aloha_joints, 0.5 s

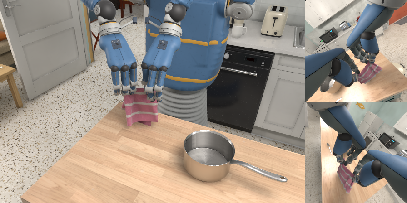R joints 118 31 61 106 -87 -37 30, 654 -22 183, -3 1 -100, 69 73 -1, 0, tips 28 70 197, 37 94 199, 7 85 200, -22 84 194. L joints 152 -3 26 122 79 23 -60, 610 75 183, 0 -3 -100, -100 -7 1, 12, tips 25 -75 193, 38 -95 202, 7 -131 200, -22 -134 194. Torso joints 331. Camera 1427 462 737, -74 -36 -57, -43 90 1
[2.658, -0.058, 0.447, 2.128, 1.387, 0.403, -1.047, 0.08, 0.025, -0.075, 0.193, 0.038, -0.095, 0.202, 0.007, -0.131, 0.200, -0.022, -0.134, 0.194, 2.058, 0.540, 1.065, 1.851, -1.521, -0.645, 0.525, 0.00, 0.028, 0.070, 0.197, 0.037, 0.094, 0.199, 0.007, 0.085, 0.200, -0.022, 0.084, 0.194, 0.331]

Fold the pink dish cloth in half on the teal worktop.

[2.658, -0.058, 0.447, 2.128, 1.387, 0.403, -1.047, 0.00, 0.027, -0.077, 0.192, 0.037, -0.088, 0.200, 0.007, -0.134, 0.200, -0.022, -0.134, 0.193, 2.058, 0.540, 1.065, 1.851, -1.521, -0.646, 0.525, 0.00, 0.030, 0.099, 0.184, 0.036, 0.078, 0.194, 0.008, 0.075, 0.195, -0.022, 0.084, 0.194, 0.331]
